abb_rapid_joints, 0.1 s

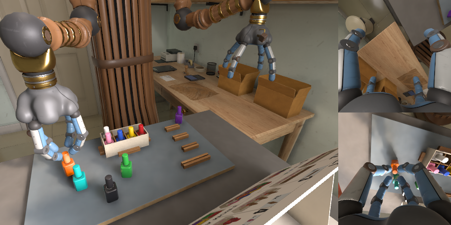R joints 19 9 13 88 -2 -96 -80, 535 -504 108, 0 0 -100, 67 74 0, 31, tips 0 -25 179, 25 0 179, 0 25 179, -25 0 179. L joints -23 10 24 102 -4 -111 88, 599 221 218, 0 -1 -100, 0 -100 1, 195, tips 0 110 179, 110 0 179, 0 -110 179, -110 0 179. Torso joints 686. Camera 1020 -528 445, -68 54 -49, 61 79 2
T_ROB_R: MoveAbsJ [18.6,8.7,13.3,87.9,-2.0,-96.2,-80.0], vmax, fine, tool0;
T_ROB_R: g_MoveTo 30.8;
T_ROB_R: Set_thumb [0.0,-25.0,178.9];
T_ROB_R: Set_index [24.9,-0.2,179.1];
T_ROB_R: Set_middle [0.0,25.4,178.7];
T_ROB_R: Set_ring [-25.0,0.1,178.9];
T_ROB_L: MoveAbsJ [-23.3,10.3,24.4,102.0,-4.1,-110.9,87.7], vmax, fine, tool0;
T_ROB_L: g_MoveTo 195.4;
T_ROB_L: Set_thumb [0.0,109.8,178.8];
T_ROB_L: Set_index [109.8,0.0,178.8];
T_ROB_L: Set_middle [0.0,-109.8,178.8];
T_ROB_L: Set_ring [-109.8,0.0,178.8];
Set_torso [686.2];

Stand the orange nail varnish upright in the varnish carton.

T_ROB_R: MoveAbsJ [18.6,8.8,13.3,86.5,-2.0,-94.9,-79.5], vmax, fine, tool0;
T_ROB_R: g_MoveTo 31.1;
T_ROB_R: Set_thumb [0.0,-25.1,179.0];
T_ROB_R: Set_index [25.0,-0.2,179.1];
T_ROB_R: Set_middle [0.0,25.7,178.8];
T_ROB_R: Set_ring [-25.1,0.1,178.8];
